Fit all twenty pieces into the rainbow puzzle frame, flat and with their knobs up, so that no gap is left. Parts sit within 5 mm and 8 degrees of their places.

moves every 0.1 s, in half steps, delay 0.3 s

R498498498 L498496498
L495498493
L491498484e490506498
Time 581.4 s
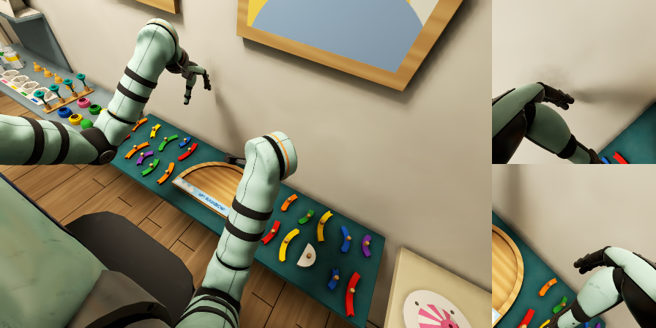C550 R526616333500600500553500585080t513490603i518589604m503589605e495624267 L473603402501600500446501416080t513510603i518411604m503410605e418608348

R500496498 L485496474e480510499
L479496466e474512496
L479496466e477512495
L483496474e482508498
L491498484e490504500
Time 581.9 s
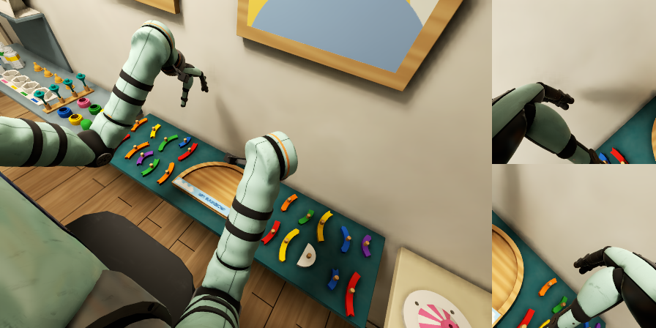C550 R526616333500600500553500585080t513490603i518589604m503589605e495624267 L471603399501600500446501416080t513510603i518411604m503410605e415610347

hold
hold
hold
hold
hold
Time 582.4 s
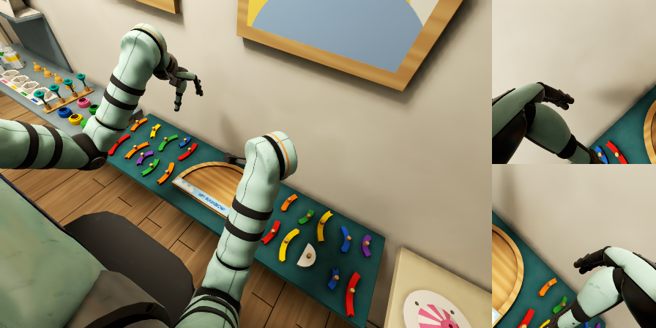C550 R526616333500600500553500585080t513490603i518589604m503589605e496624267 L468603394501600500446501416080t513510603i518411604m503410605e411612346

L499494496
L499492496
L499494496
hold
hold
hold
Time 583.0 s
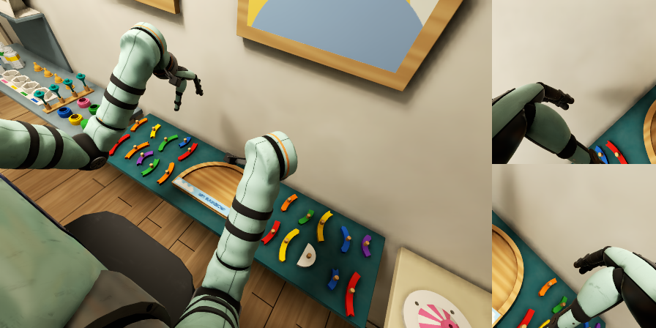C550 R526616333500600500553500585080t513490603i518589604m503589605e496624267 L468603394501600500446501416080t513510603i518411604m503410605e412612346

Re517502496
Re535502490
Re535502490
hold
hold
hold
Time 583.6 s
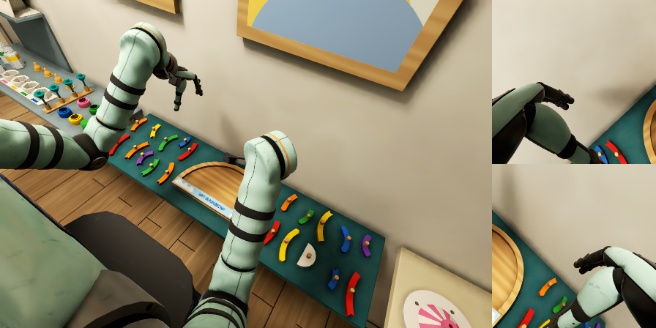C550 R526616333500600500553500585080t513490603i518589604m503589605e499624266 L467603394501600500446501416080t513510603i518411604m503410605e412612346

B500502500
B502511500
B504524500
B505534501
B505534501
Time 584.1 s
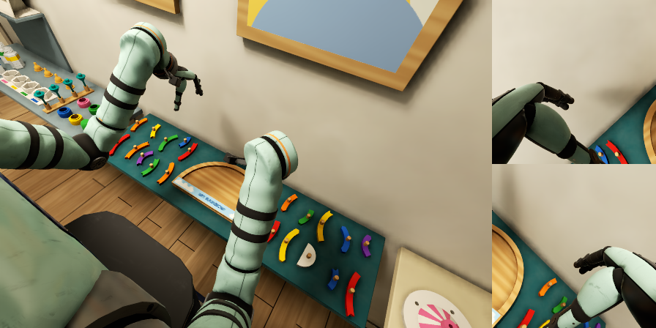C550 R526616334500600501553500585080t513490603i518589604m503589605e501624265 L467603394501600500446501416080t513510603i518411604m503410605e412612346

B504524500
hold
hold
hold
L506494491
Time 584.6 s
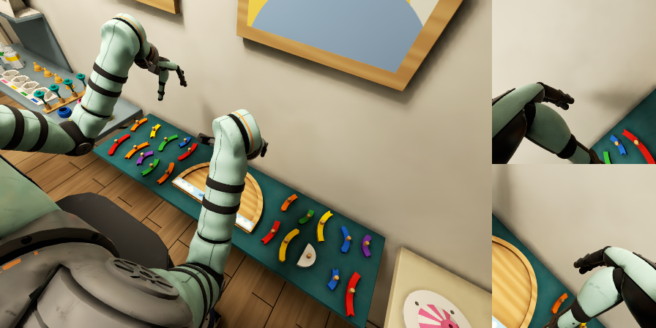C550 R511616346501600499553500585080t513490603i518589604m503589605e490624275 L453604406502600499446500416080t513510603i518411604m503410605e400612356

hold
hold
hold
hold
hold
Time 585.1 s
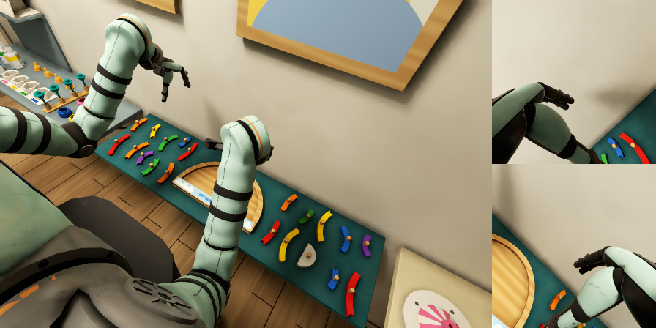C550 R515616343500600501553500585080t513490603i518589604m503589605e490624275 L456602403501600500446501416080t513510603i518411604m503410605e400612356

hold
R501504496e517506496 L501502496e487502513
R498516500e537518492 L498518500e479512522
R498532502e547532492 L498534502e491532514
R500542502e549540491 L498544502e501546506
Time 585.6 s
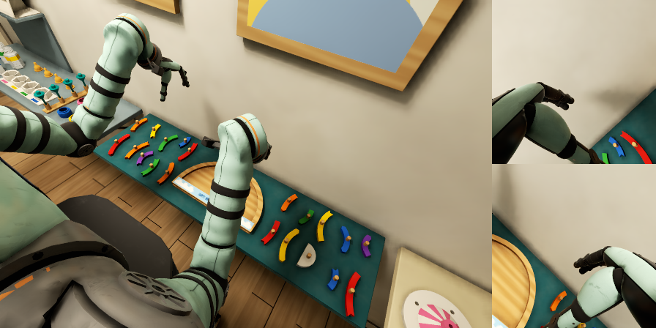C550 R514616343500600501553500585080t513490603i518589604m503589605e489624275 L456603403501600500446501416080t513510603i518411604m503410605e400612356

R502550498e555540486 L500552500e500552502
R501548496500500502500e548538488 L500546498500500500500e502550502
R499540496e533538497 L501538496e507546506
R498538498e531536499 L499536496e500542510
R498536500e533534501 L498536498e492538519
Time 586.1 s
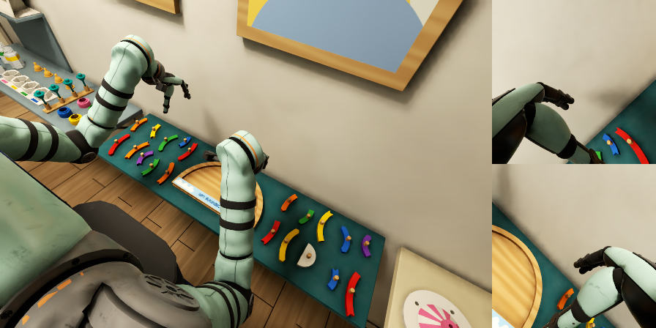C550 R514629344500600500553500585080t513490603i518589604m503589605e502633271 L456615404501600500446500416080t513510603i518411604m503410605e397621358

R498534500e524536503 L498534500e494538519
R500536498e524538503 L498536500e499542512
R500534498e528536504 L498536498e506544508
R498528498e516540510 L499530496e513544507
R498518498e495544521 L499516496e523540509
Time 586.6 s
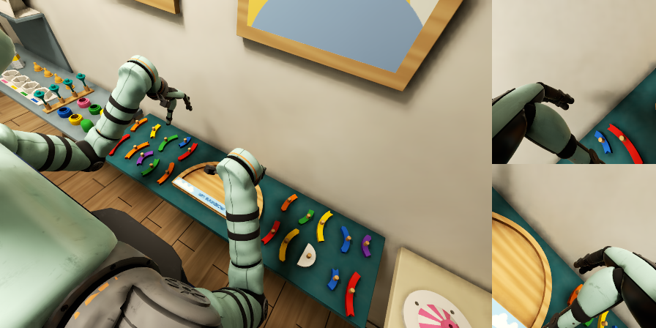C550 R514640344499600500553501585080t513490603i518589604m503589605e511643271 L456627404501600500446500416080t513510603i518411604m503410605e396634361

R498504498502500498500e490528516 Le517522506
Re497506503
R498496498500500500500
hold
hold
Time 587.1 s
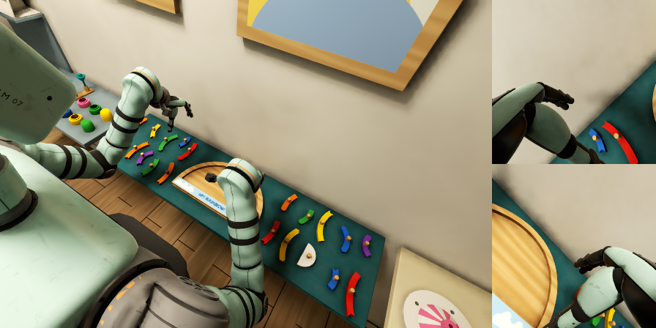C550 R514646344500600501553499585080t513490603i518589604m503589605e512654274 L456632404501600500446501416080t513510603i518411604m503410605e400645363

hold
hold
R498498498i501500500
Ri502500500m501500500
Rm502500500
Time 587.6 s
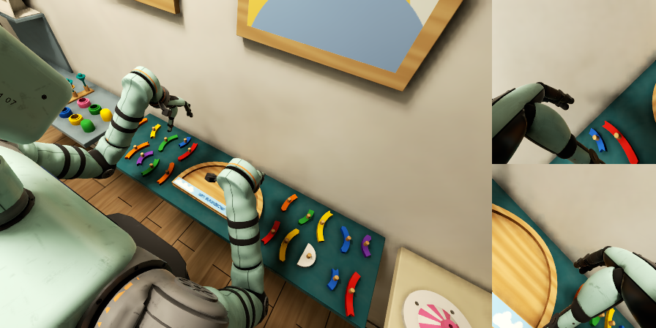C550 R514646344500600500553500585080t513490603i518589604m503589605e513653274 L456632404501600500446500416080t513510603i518411604m503410605e400644363

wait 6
Li501500500
Li502500500m501500500
Lm502500500
hold
hold
hold
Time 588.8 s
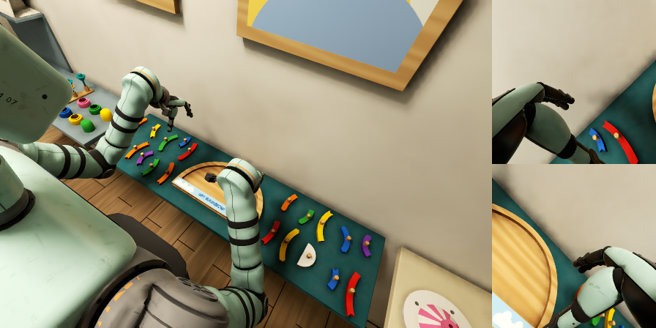C550 R514646344500600500553500585080t513490603i520589604m505589605e513653274 L456632404501600500446500416080t513510603i518411604m503410605e400644363

hold
R513510489500512500500t500502501i500495501m500498500 L479506501t500498501i500505501m500502500
R528526476500528500500t500507501i500490501m500492500 L454516506t500493501i500510501m500508500
R540544460500544500500t500512501i500486501m500488500 L428528508t500488501i500514501m500512500
R550556450500554498500t500511501i500488500m500488500e502510437 L409540514t500488501i500512500m500512500
R560564446500558498500t500509500i500489500m500488500e504506435 L394548517i500511500m500512500
R561566448500558500500t500505499i500489500m500488500e497506442 L387554519t500495499i500511500m500512500
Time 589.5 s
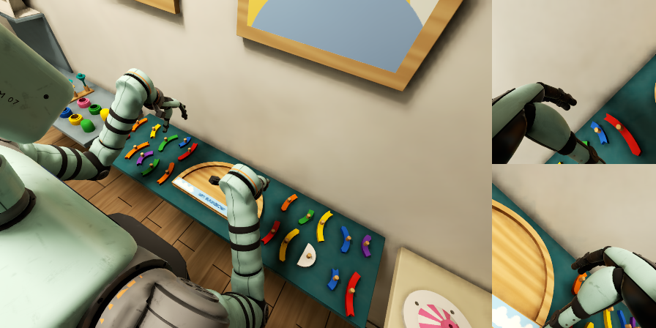C550 R518650340500600500565500576077t513493604i520581606m505584605e512654270 L449635405501600500446501416077t513507604i520419606m505416605e395646362

R551550456500548500500t500504498i500489500m500488500e492504461 L384556521t500497498i500511500m500512500
R536534467498534498500t500508500i500495500m500488500 L384556521t500493499i500505500m500512500
R518516484498518498500t500511500i500494500m500495500 L385556519t500490500i500506500m500505500
R505502495t500511500m500495500 L387554517t500489500m500505500e440502439
Rt500501499 L394552515t500498500e457502447
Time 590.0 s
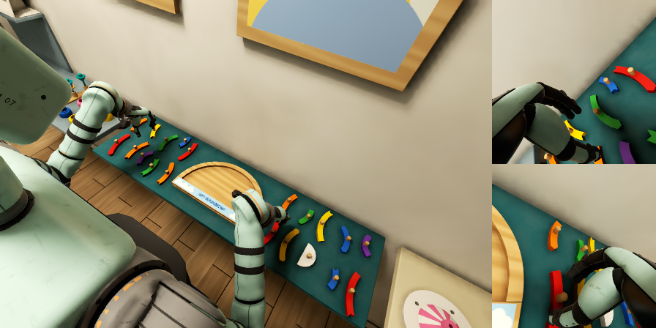C550 R533667327500600500593500536045t513506605i520563606m505565605e512657254 L419650410501600500446501416045t513494605i520437606m505435605e367651351

Rt501510498i500493498m500492498 L407546514t501489498i500507498m500508498e465498457
Rt500504500i501500500m500499500 L430534511t500496500i501500500m500501500e476498472
Rt500508499i500497499m500497499 L452522505t500497500i500501500m500501500
Rt499500501i500503501m500503501 L475510502t499500501i500497501m500497501
L492500500
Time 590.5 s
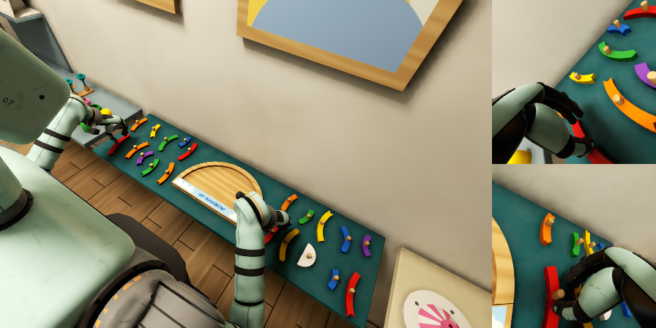C550 R535668326501600500595499531024t513519604i520556605m505556604e511657253 L390665415501600500446501416024t513481604i520444605m505444604e351651336

hold
Ri500501500
hold
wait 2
R498496498 L502498498
hold
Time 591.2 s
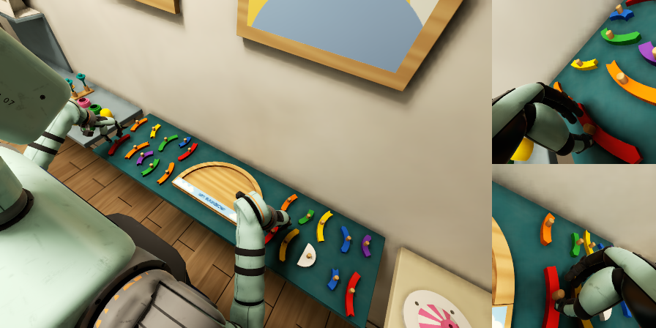C550 R534668326501600500595499531026t512520605i520558605m505558605e511657253 L385667416501600500446500416026t513480605i520442606m505442605e349651334

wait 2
R500506498502500500500t500507500i500494500m500495500
R500516498
R500516498i500494500m500495500
R500514498t500506500i500494500m500495500
R498508498t500505500i500494500m500495500
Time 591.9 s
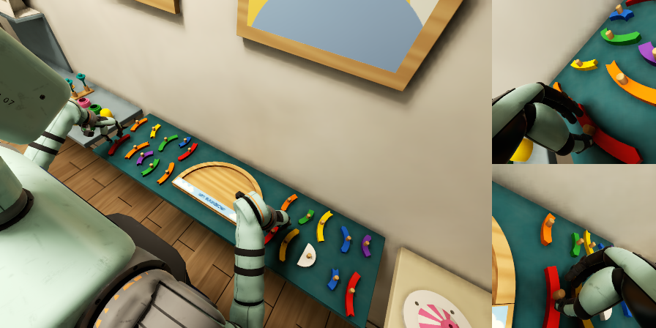C550 R534669326501600500595499531023t512521605i520557606m505557605e511657252 L385668416501600500446500416026t513480605i520442606m505442605e349651334

R498502498t500506500i500494500m500494500
Rt500506500i500493500m500494500
Rt500503499i500498499m500498499
R500498498t501507497i499497498m500497498
R500494498t501510496i498497498m500496497
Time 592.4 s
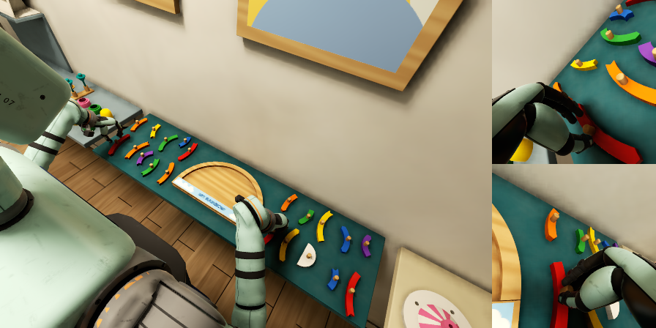C550 R534672326501600501595499531006t513530605i520548606m505550606e512656250 L385668416501600500446500416026t513480605i520442606m505442605e349651334

R500482498
R498468500500498500500i499495498m500494497
R488456509500486500500e501500523
R475448521500470500500e513494524
R460452532500450500500e528488521
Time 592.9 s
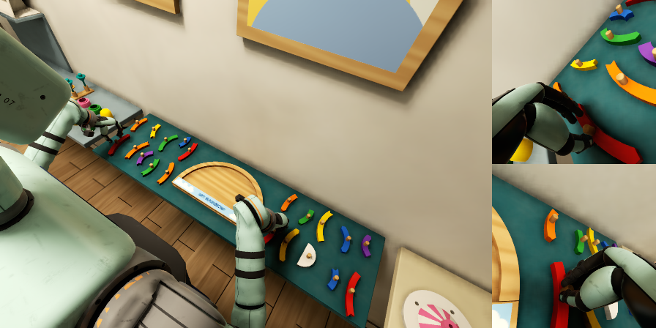C550 R534671326500600501595499531004t513531605i520547606m506549606e511657251 L385668416501600500446500416026t513480605i520442606m505442605e349651334

R446460541500434500500e545482518
R436476547500422500500
R428492553502414502500
R427498557502412502500
R429496558502410502500
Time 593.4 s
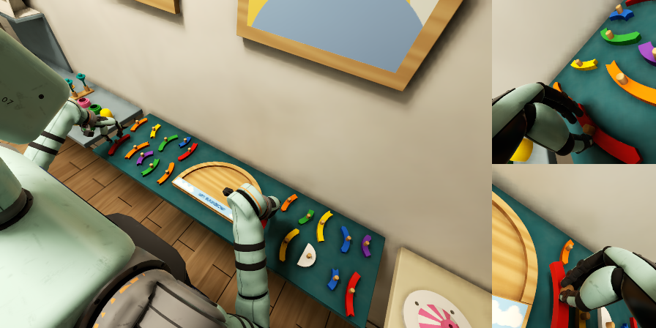C550 R526659334501600500577499563003t513531605i520546605m506549605e517654257 L385668416501600500446500416026t513480605i520442606m505442605e349651334

R430496556502410502500
R430498554502410502500
R430496556502410502500e512474566
R429494558502410502500e498474582
R429494560500410502500e489470592
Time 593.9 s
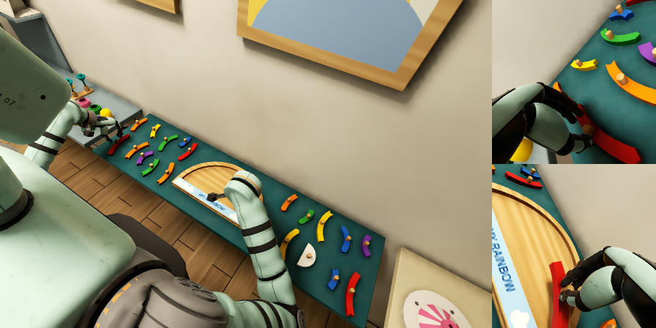C550 R508658348501600500513500599003t513531605i520546605m506549605e531645266 L385667416501600500446500416026t513480605i520442606m505442605e349651334

R429494560500412502500e478466597
R427496559502412502500e462464604
R427500559502412502500e447458607
R433504552502418502500e436456600
R443508544502428502500e429456586
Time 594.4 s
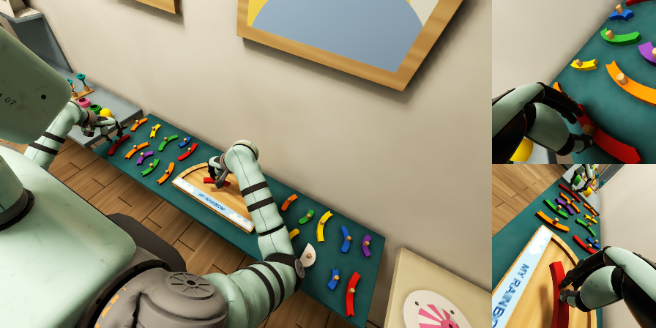C550 R489658365501600500433501574003t513531605i520546605m506549605e530636289 L385668416501600500446500416026t513480605i520442606m505442605e349651334

R455512535502446500500
R466514523502462498500
R484508509502480498500
hold
hold
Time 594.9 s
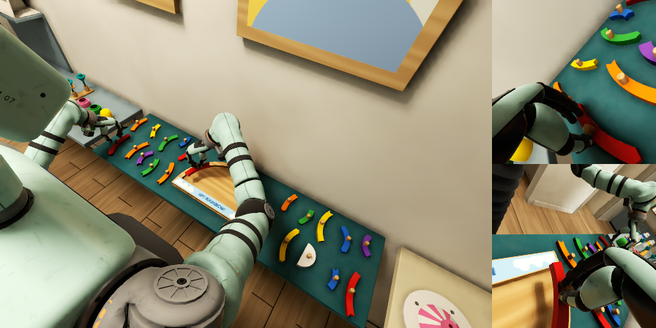C550 R470661381499600499400499503003t513531605i520546605m506549605e513625314 L385668416501600500446500416026t513480605i520442606m505442605e349651334

R500496498
hold
R498502498502502502500
R499512496501506504500
R499518496502508502500 L500496498
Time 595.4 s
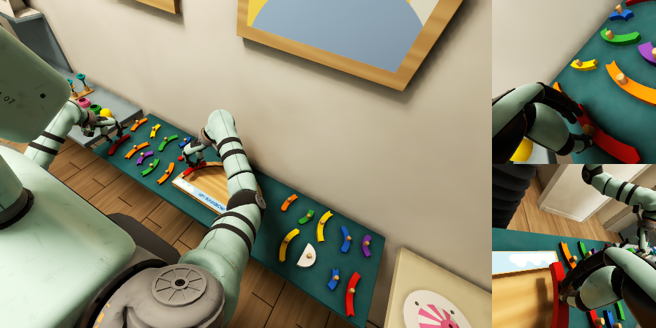C550 R468662383500600500400500494003t513531605i520546605m506549605e509623317 L385668416501600500446500416026t513480605i520442606m505442605e349651334

R501516496t501510497i499497499
R501514496
R501512496
R497512497
R492510498
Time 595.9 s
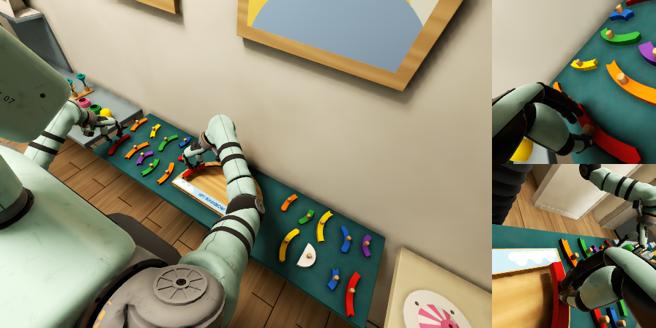C550 R467666383498600501400498498003t513531605i520546605m506549605e509626315 L385668416501600500446500416026t513480605i520442606m505442605e349651334

R490506500
R494504499
R498502498
hold
hold
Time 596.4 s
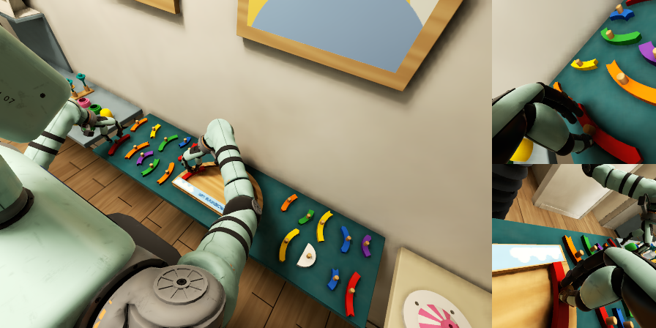C550 R466670383498600501400498498003t513531605i520546605m506549605e507627315 L385668416501600500446500416026t513480605i520442606m505442605e349651334

Rt501507498i499498500m499496499 L499502496t500495500i500504500m500503500
Rt500503500i500499500m500499500 L499506496502500500500t500493500i500506500m500505500
R498496498t500499500i500501500m500501500 L499510496t500493500i500506500m500505500
Rm500502500 L498512498t500494500i500507500m500505500
Rt500499499i500503499m500502499 L498508500t500494500i500507500m500505500
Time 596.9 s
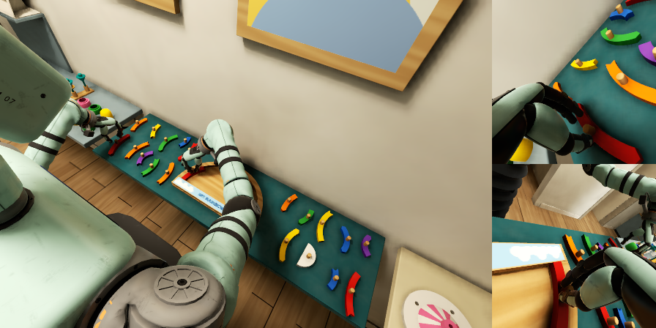C550 R466670383498600501400498498003t513531605i520546605m506548605e507627315 L385668416501600500446500416024t513479605i520442606m505442605e349651334

Rt500498500i500503500m500503500 Lt500494500i500507500m500505500
R501496496t500495500i500507500m500505500 Lt500499499i500502499m500506499
R501492496t500490499i500510500m500509500 L501496496m500506500
R503478497t500493499m500506500 Lm500505500
R503464497 L500492498t501497499i499503499m500501500
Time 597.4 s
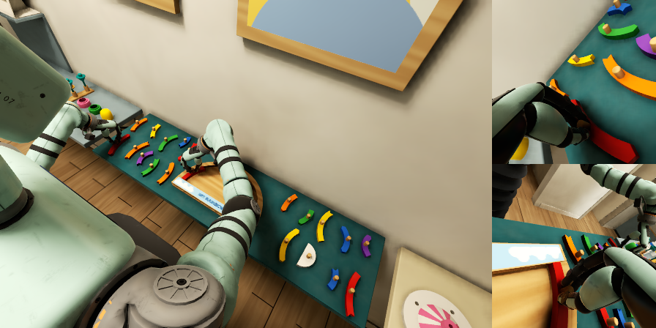C550 R465670383498600501400498498009t513528605i520548605m506551605e507627315 L385671416501600501446501416007t512471605i521451607m505450606e350651332

R505462495t500499500 L500478498t501493499i499504499m500500499
R510468490500498500500 L505464495500502500500t501491498i499505499m500501499
R524480477500494500500 L523456491500508500500t501493498m500501499
R539492466500490502500 L546450486500516500500e501492533
R560498452500486500500 L575452478500526500500t501494498i499506498e509492541
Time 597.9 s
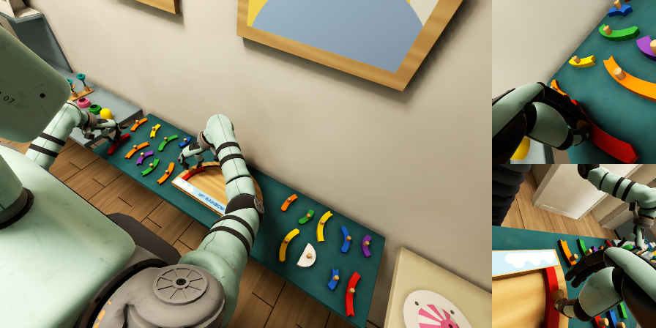C550 R466664383498600501400498498025t513520604i520558605m506559605e509625315 L385669416501600501446501416005t512471605i520451606m505455605e349651333

R580500438500482500500 L595460472500536500500m500501499e516492547
R593500427498478500500 L612476468500544500500t501493498i498507498e532498546
R600500420498476500500 L627492465498546500500t502492498m500502499e549502546
R605498417498474500500 L631498464498548500500e559504546
R606498413498474500500 L631498464500550498500e567502546
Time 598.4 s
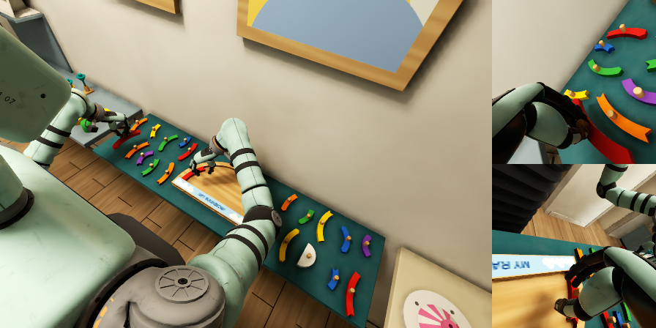C550 R477662374498600502401498489026t513520604i520558605m506559605e521628307 L397659413500600501434501425003t512469604i521451606m505456605e350649341

R604498413498474500500 L631500466498548498500i498507497e576500546
R599498416498474500500 L630500468498548498500e584496546
R601500416498474500500 L630498468500548498500e591492541
R604500415498474500500 L629498466500548498500e598488537
R604496415496476499500 L631494464500550498500e605482532
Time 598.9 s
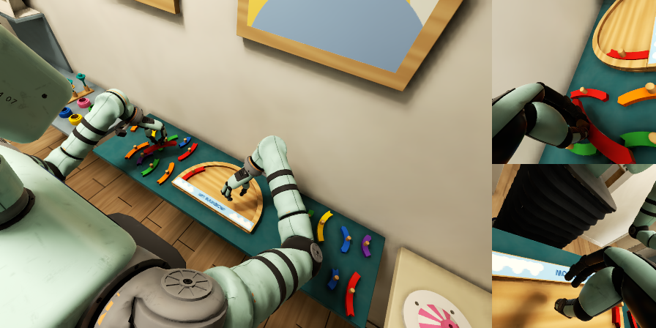C550 R505662352498600502406499467026t513520604i520558605m506559605e540626289 L432658403500600500408500462003t512469604i520451606m506456604e366649354

R605494417497476497500e546444443 L630494462500548498500e608474529
R603496417498474498500e542432444 L619500466500544498500m499500500e603470517
R602498413498474500500e533436444 L605510471500540498500e595472507
R600498412498476500500e526440449 L581514476500530498500e573476502
R598498412498476498500e519446453 L555514482500520498500e546478506
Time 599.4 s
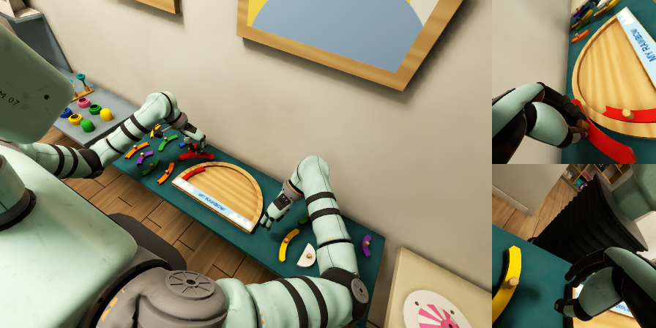C550 R536662327499600501417500444026t513520604i520558605m506559605e554616270 L471658394500600499401500511003t512469604i520451606m505456604e393645364

R600500414498474498500e511458459 L527508492500512498500e521484507
R601504416498474498500e507468469
R593508425498478498500e503484478
R583512435498480498500
R563516449500484498500
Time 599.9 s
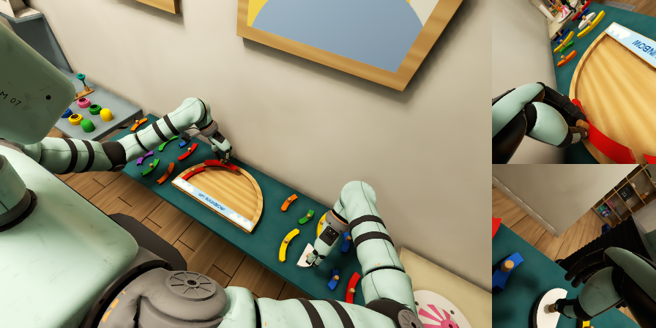C550 R565663304499600500433500426026t513520604i520558605m506559605e560601254 L491661388499600499407500536003t512469604i520451606m504456604e409638366

R544518461500488498500
R523510479
R506500493498498498500
hold
hold
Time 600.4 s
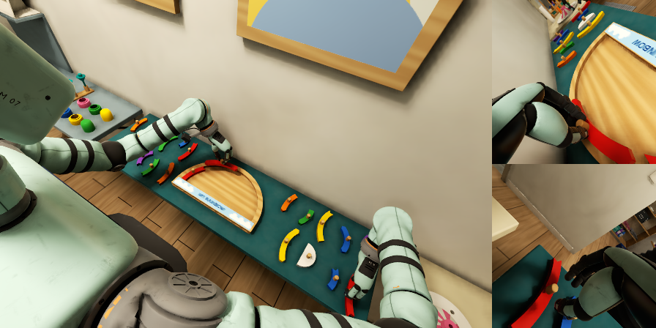C550 R585667287499600500446500416026t513520604i520558605m506559605e560600249 L491662388500600499407500536003t512469604i520451606m504456604e409638366

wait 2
R496496499 L496496499
R496496501
L496496501
R496496499
Lt501493497i499508497m501499500
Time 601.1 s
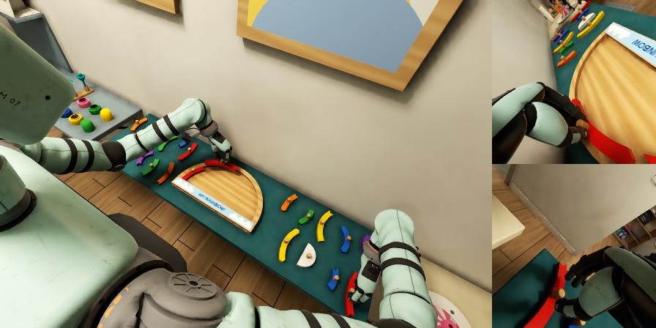C550 R586668287500600499447499415026t513520604i520558605m506559605e560601249 L490662388500600499407500536003t512469604i520451606m504456604e409638366

hold
L496502499496496499500
L496508501490488498500
L496514501488488497500
L496514501
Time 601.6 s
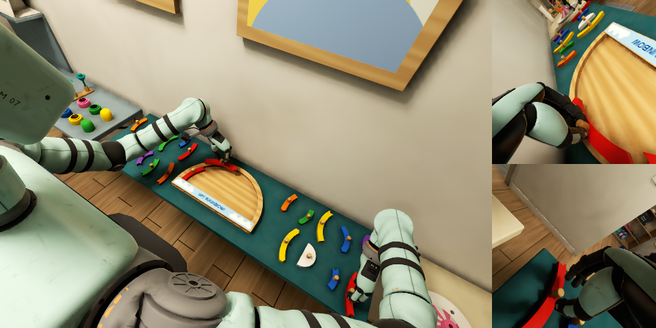C550 R586668287500600499447499415026t513520604i520558605m506559605e560601249 L490662389500600499407500536003t511469604i521452606m505455604e409638367

L496514499e493498505
L496514499e490496510
L492510500500498498500t503493499e489500504
L487508503500492498500
L485506505500492500500
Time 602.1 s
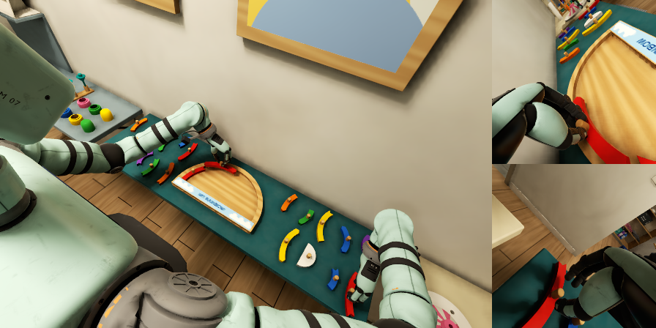C550 R586668287500600499447499415026t513520604i520558605m506559605e560601249 L490665389501600493405504530003t511469604i521452606m505455604e407640366

L489506504
L491508502
hold
hold
hold
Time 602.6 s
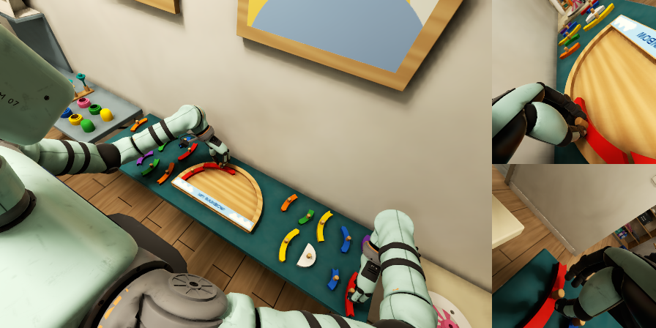C550 R586668287500600500447500415026t513520604i520558605m506559605e560601249 L489668389502600493404504526002t512466604i521450606m506453605e404640366

L496498499
L496492499
L496480499
L498472500
L498472500
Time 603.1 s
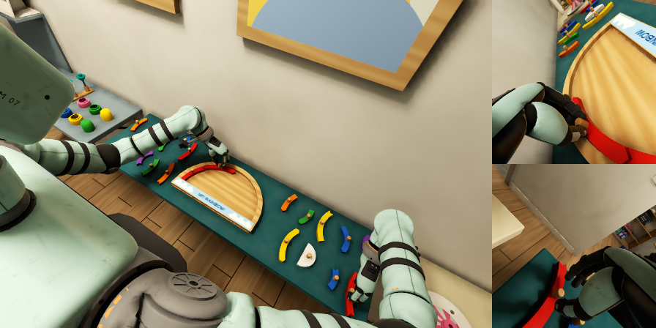C550 R586668287500600499447499415026t513520604i520558605m506559605e560601249 L488669390502600493403504526002t512467604i521450606m505454605e404641366

L498478500
hold
hold
hold
L503506497500498500500
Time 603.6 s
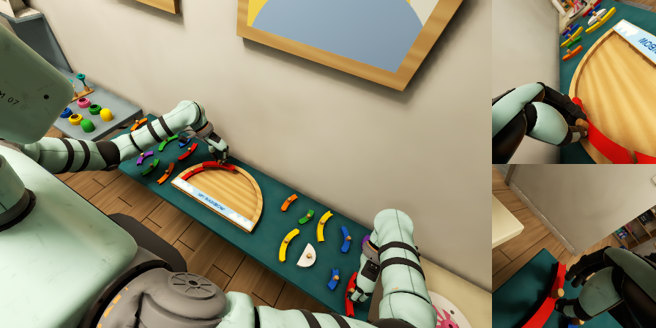C550 R586668287500600499447499415026t513520604i520558605m506559605e560601249 L488664390502600493403504526003t512468604i521451606m505455604e404639367

L505514495500496500500t503494498i498509497m500501500
L503514497
L498512500
L491510502500496500500
L487508505500492500500
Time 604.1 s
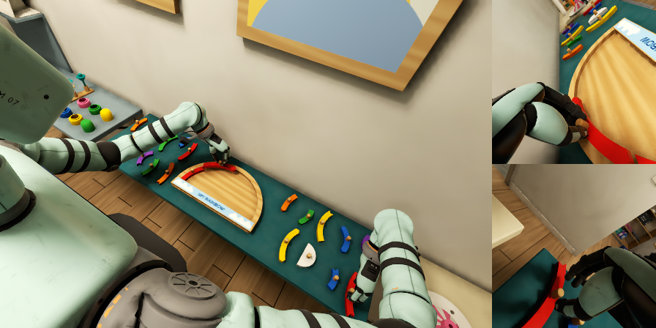C550 R586668287500600499447499415026t513520604i520558605m506559605e560601249 L489666389502600493403504525003t512468604i521451606m505455604e405640367

L489506504500494500500
L494504501
L496502499
hold
hold
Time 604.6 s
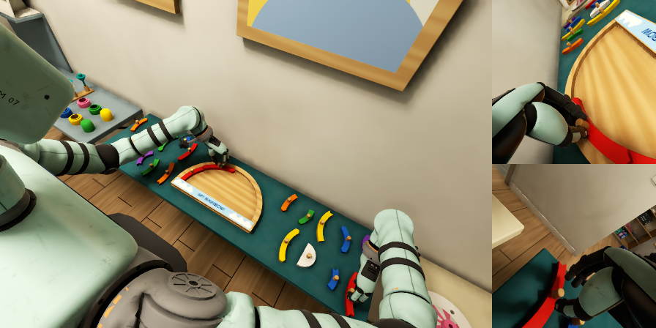C550 R586668287500600499447499415026t513520604i520558605m506559605e560601249 L488669390502600493402503521002t512468604i521451606m505455605e403641365

hold
R498504500t500505500i500496500m500495500 L496496499t502497499i498504499
R498514500500502500500 Lt499500500i500501500
R498516500t500505500m500495500 Lt500501500i500499500m500499500
R498514500t500504500i499496500m500495500 Lt500502500i500499500m500498500
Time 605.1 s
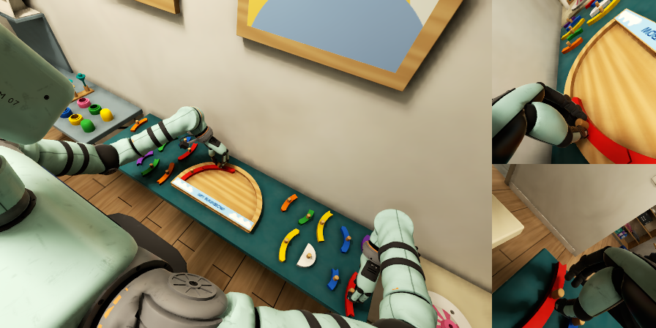C550 R586668287500600499447499415026t513520604i520558605m506559605e560601249 L488669390502600493402503521002t512468604i521451606m505455605e403641365

R496508499t500504500i500496500m500495500 Lt501503500i500498499m500497500
Rt500504500i500496500m500495500 Lt500503500i500498499m500496500
R498498498t500504500i500496500m500495500 L496494499t500508500i500493499m500489500
R498496498t500504500i500496500m500495500 L496490499t500509500i498491499m500487500
Rt500499500i500496500m500498500 L498478500i498494500m500492501
